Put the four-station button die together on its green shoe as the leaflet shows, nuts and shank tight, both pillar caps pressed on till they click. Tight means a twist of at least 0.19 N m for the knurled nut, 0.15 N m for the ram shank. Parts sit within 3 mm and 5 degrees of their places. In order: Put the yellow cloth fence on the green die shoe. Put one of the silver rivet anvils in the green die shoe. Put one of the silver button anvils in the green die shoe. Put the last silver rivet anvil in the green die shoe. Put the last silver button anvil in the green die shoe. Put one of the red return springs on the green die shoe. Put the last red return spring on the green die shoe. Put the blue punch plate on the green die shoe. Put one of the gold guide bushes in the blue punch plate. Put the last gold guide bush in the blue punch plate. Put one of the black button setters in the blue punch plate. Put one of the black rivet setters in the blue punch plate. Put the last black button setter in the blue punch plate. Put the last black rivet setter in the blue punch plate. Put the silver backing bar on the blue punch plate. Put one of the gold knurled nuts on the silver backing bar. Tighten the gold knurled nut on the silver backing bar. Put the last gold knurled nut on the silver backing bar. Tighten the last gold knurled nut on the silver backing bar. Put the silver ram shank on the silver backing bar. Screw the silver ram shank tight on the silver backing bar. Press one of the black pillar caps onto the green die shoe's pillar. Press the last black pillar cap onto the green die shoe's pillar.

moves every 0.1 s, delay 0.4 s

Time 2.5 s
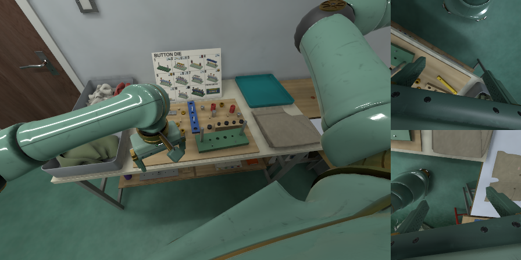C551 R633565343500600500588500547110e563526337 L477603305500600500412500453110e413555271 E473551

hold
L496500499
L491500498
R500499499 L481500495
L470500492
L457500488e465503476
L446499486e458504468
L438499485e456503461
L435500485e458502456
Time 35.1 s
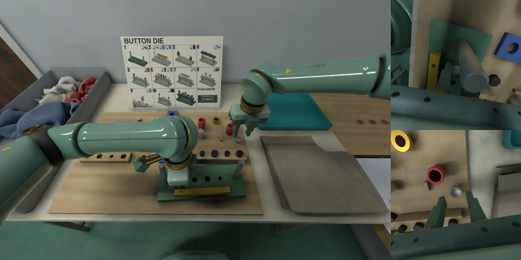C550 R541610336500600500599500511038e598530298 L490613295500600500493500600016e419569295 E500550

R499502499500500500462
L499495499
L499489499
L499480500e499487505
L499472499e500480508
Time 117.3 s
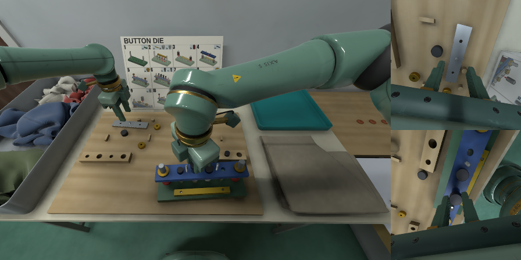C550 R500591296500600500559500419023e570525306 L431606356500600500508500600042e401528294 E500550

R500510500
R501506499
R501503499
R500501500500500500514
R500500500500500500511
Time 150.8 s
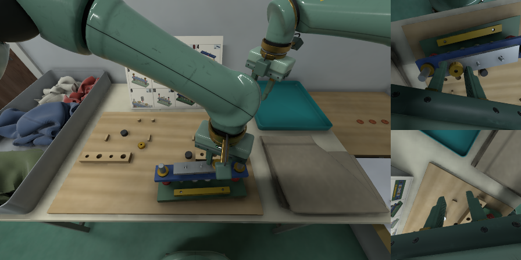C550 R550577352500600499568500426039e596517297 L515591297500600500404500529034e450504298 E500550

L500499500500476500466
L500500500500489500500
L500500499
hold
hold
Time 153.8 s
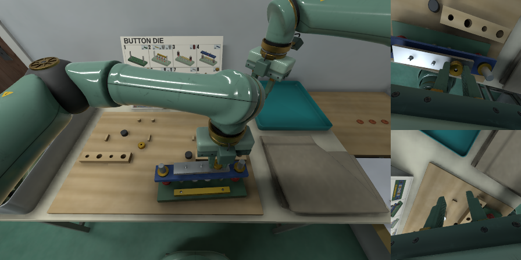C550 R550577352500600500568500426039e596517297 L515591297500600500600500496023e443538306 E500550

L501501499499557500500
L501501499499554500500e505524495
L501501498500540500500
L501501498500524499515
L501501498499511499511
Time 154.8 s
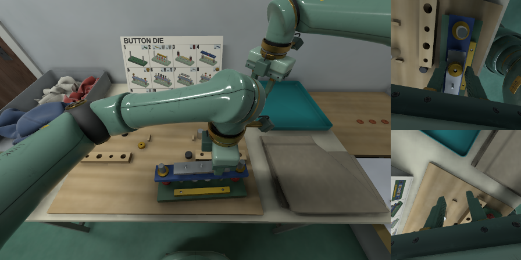C550 R550577352500600500568500426039e596517296 L515592297500600500498500400034e446557303 E500550

L500499499500446500500e495480504
L499499500500444500500
L499500500500444500500
L500500500500443499500e496480503
L500500499500443499500
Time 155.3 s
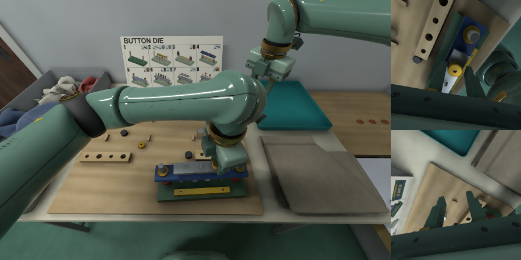C550 R550577352500600500568500426039e596517296 L515592297500600500539500408034e445553304 E500550

L499500499500444500500
L500499499500444500500
L500499499500444500500e500479500
L500499499500444500500
L500499499499444500500
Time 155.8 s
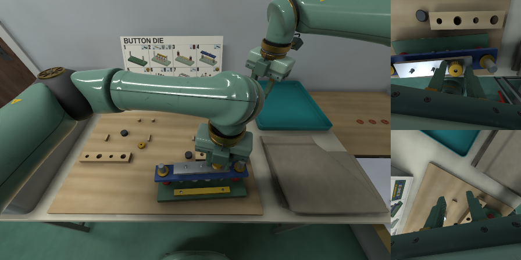C550 R550577352500600499568500426039e596517296 L515592297500600500599500486034e443542305 E500550

L500498500500444500500
L500498500500444500500
L500499499500444500500
L500499499500444500500
L500499499500444500500e504480495
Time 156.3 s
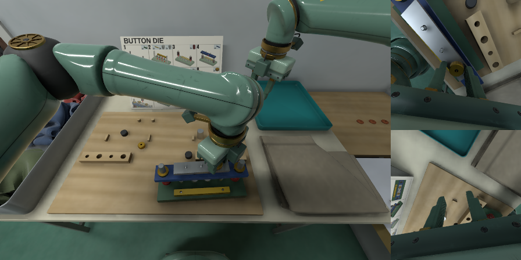C550 R550577352500600499568500426039e596517296 L515592297500600500563500578034e443530305 E500550

L500499500500444499500
L500500499500443499500
L500500499500443500500
L500499499500444500500
L500499500500444500500
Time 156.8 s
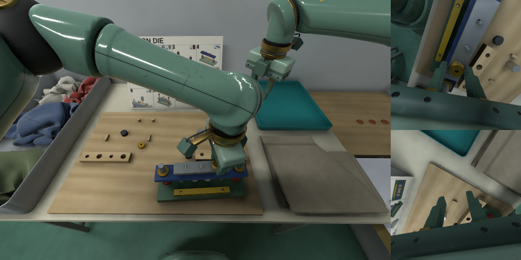C550 R550577352500600500568500426039e596517297 L515592297500600500466500594034e446517303 E500550

L500499499499444500500
L500499500500444500500
L500499499500444500500
L500499499500447500500
L500499499500460499500
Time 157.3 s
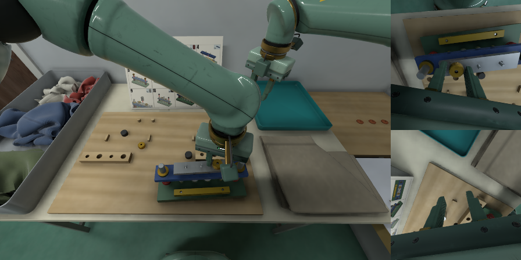C550 R550577352500600499568500426039e596517297 L515592297500600500402500518034e450505298 E500550

L500500500500476499466
L499500500500489500500
hold
hold
hold
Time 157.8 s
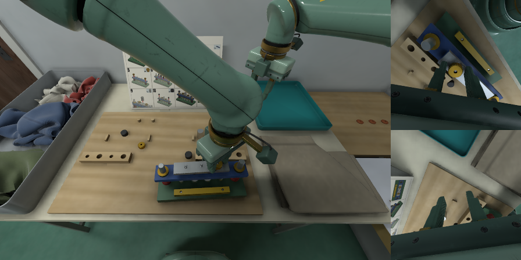C550 R550577353500600500568500426039e596517297 L515592297500600500423500436029e457494291 E500550

hold
L499500499500523500500
L499500499500546500500
L500500500500556500500
L500499500500556500500
L501499500500557500500
L501499500500557500500
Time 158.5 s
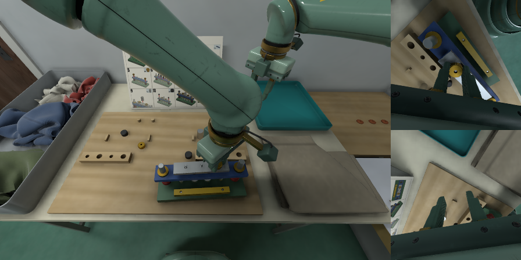C550 R550577353500600500568500426039e595517297 L515592297500600500420500441023e456495292 E500550

L501499500500556500500
L501499500500556500500
L501500500500556500500
L501500500500556500500
L502500500499556500500
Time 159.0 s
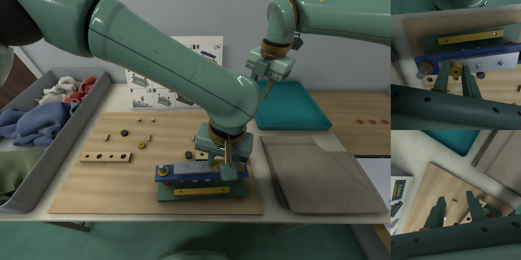C550 R550577352500600500568500426039e596517296 L515592297500600500408500539023e449507299 E500550

L502499499499557500500
L502499499500557499500
L502499499500556499500
L501499498499556499500
L501499498499556500500
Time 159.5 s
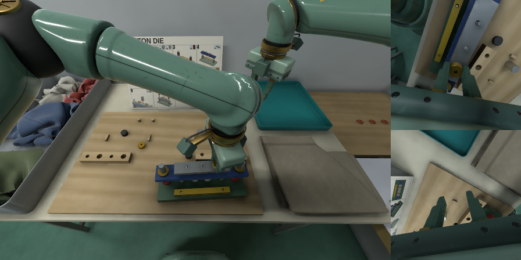C550 R550577352500600500568500426039e596517297 L515592297499600500485500599023e445520304 E500550

L501499498499557500500
L501499498499557500500
L500499498499556500500
L500499497500556500500e500526499
L500500498500557500500
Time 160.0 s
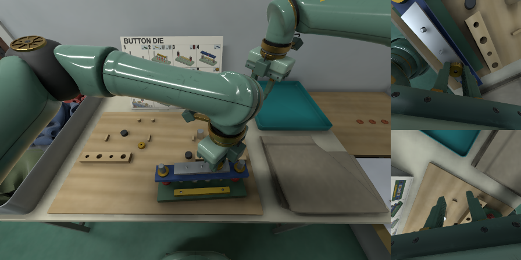C550 R550577352500600499568500426039e596517296 L515592297500600501577500563023e443531305 E500550

L501500498499557500500
L500500498499556500500
L500500498499556500500e503524497
L500500499499557500500
L500499499500554500500
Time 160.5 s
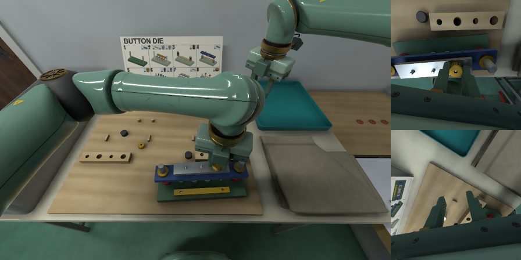C550 R550577353500600500568500426039e596517296 L515592297500600501594500466023e443544305 E500550

L500499499500540500500
L499499499500524500514
L499499499500511500511
hold
L500500499
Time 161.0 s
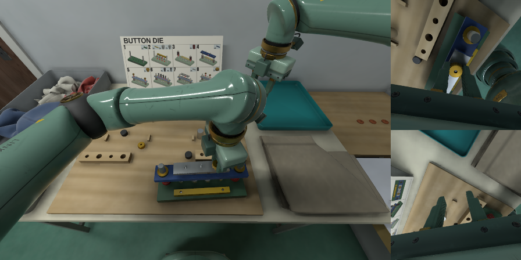C550 R550577352500600499568500426039e596516296 L515592297500600500520500402023e445555303 E500550

L500500499500496500500
L500500499500477500500e498495501
L499500499500456500500
L500500499500446500500
L500499499500444500500e496479504
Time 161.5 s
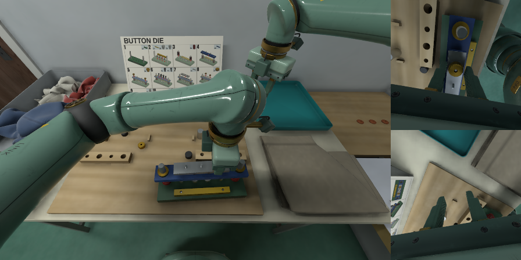C550 R550577352500600500568500426039e596517296 L515592297500600500497500400034e446557303 E500550

L500499500500444499500
L499499499500444499500
L500499499500444500500
L500499500500443500500e500478502
L500499500500443500500
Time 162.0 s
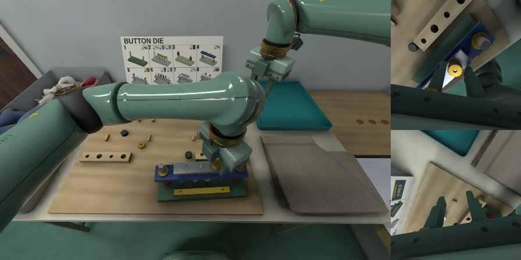C550 R550577352500600499568500426039e596517297 L515592297500600500565500424034e444549305 E500550

L500499500500444500500
L500499500500444500500
L500499499500444500500
L500499499500444500500e501479498
L500499499500444500500
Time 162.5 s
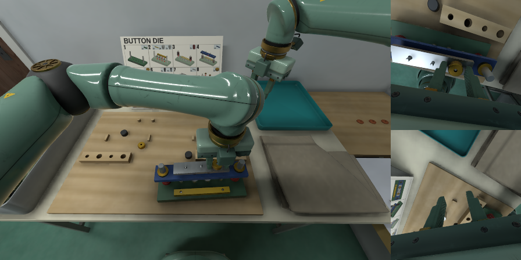C550 R550577352500600499568500426039e596517296 L515592297500600500598500517034e443537306 E500550

L500499499500444499500
L500499500500444499500
L500499500499444500500
L500499500499444500500
L500499500500444500500
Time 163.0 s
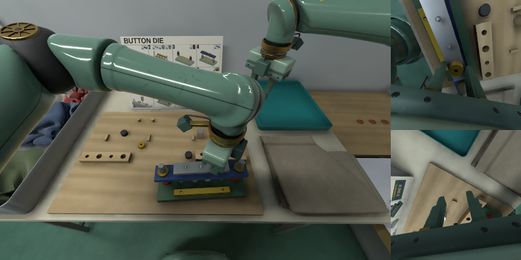C550 R550577352500600499568500426039e596517296 L515592297499600500536500593034e444525305 E500550

L500499499500444500500
L500499499500444500500
L500499499500443500500
L500499500500444500500
L499499500500444500500
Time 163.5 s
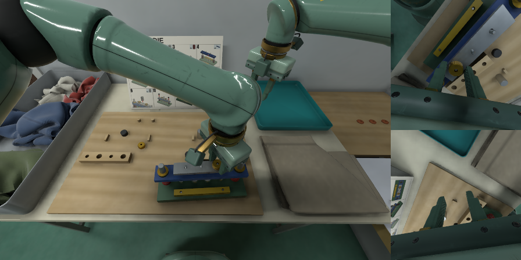C550 R550577352500600499568500426039e596517296 L515592297500600500439500579034e447512301 E500550

L500499500500444500500
L500499499500446500500
L500499499500460500500
L500499499500476499466
L500499500500489499500
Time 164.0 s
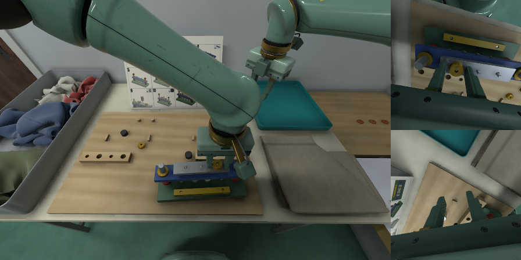C550 R550577352500600499568500426039e596517297 L515592297500600500401500488034e453500295 E500550

L500500500
hold
hold
hold
L500500500501524500500
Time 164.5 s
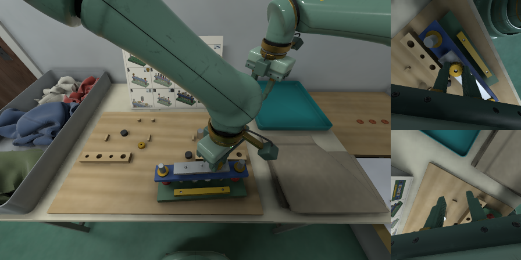C550 R550577352500600500568500426039e596517297 L515592297500600499427500432023e458493290 E500550

L500500499501547500500
L500500500500557500500
L501500500500558500500
L501500500500558500500
L501500500500557500500
L500500500499557500500
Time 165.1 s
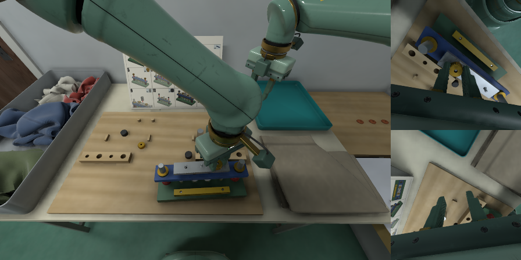C550 R550577352500600500568500426039e596517297 L515592297500600500409500459023e455496293 E500550

L500500499499558500500
L500501499500558500500
L501501499500558500500
L501501499500558500500
L501501499499557500500
